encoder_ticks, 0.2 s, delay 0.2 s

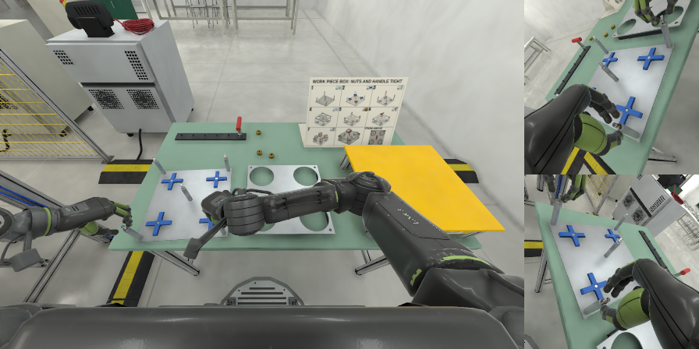R joints 61 8 -87 122 29 -85 65, 305 130 110, 1 7 -100, 73 69 6, 20, tips 15 30 124, 24 64 125, 6 65 125, -10 41 63, -22 40 57. L joints 55 113 -85 124 120 -28 -49, 287 405 109, 2 -4 -100, -80 59 -4, 19, tips 15 -30 124, 24 -64 125, 6 -64 125, -10 -41 62, -22 -40 57. Torso joints 428. Base. Head 0 52. Camera 96 3 591, 62 0 -79, 0 -100 0
2745,2139,1064,3439,2380,1084,2784,20,15,30,124,24,64,125,6,65,125,-10,41,63,-22,40,57,2675,3331,1084,3454,3414,1728,1485,19,15,-30,124,24,-64,125,6,-64,125,-10,-41,62,-22,-40,57,428,0,0,2048,2047,2636

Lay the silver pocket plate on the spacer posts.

2779,2127,1095,3454,2428,1051,2789,20,15,30,124,24,64,125,6,64,125,-10,41,65,-21,40,58,2687,3360,1132,3469,3426,1678,1509,19,15,-30,124,24,-64,125,6,-64,125,-10,-41,65,-21,-40,59,429,0,0,2048,2047,2636
